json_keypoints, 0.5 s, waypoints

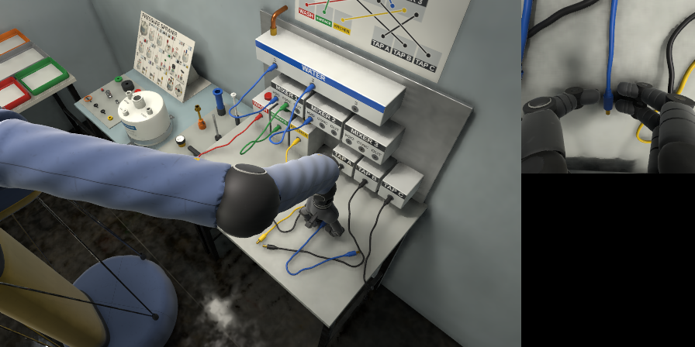R 771 -579 804, 10 1 -99, -13 99 0, 24, tips 0 -24 159, 15 23 160, -15 22 160. Base. Camera 254 -969 1961, 35 49 -80, 76 -64 -6
{"arm": {"points": [758.6, -580.4, 923.4, 773.4, -600.6, 804.0, 767.9, -557.2, 804.0], "thumb": [0.0, -23.7, 158.7], "index": [15.2, 22.6, 159.7], "middle": [-15.2, 22.5, 160.3]}, "base": [0.0, 0.0, 0.000]}

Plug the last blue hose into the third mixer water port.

{"arm": {"points": [757.6, -581.0, 923.1, 772.9, -593.5, 803.9, 768.8, -564.3, 803.9], "thumb": [0.0, -17.4, 158.7], "index": [15.2, 14.5, 160.2], "middle": [-15.2, 14.1, 160.3]}, "base": [0.1, 0.0, 0.001]}
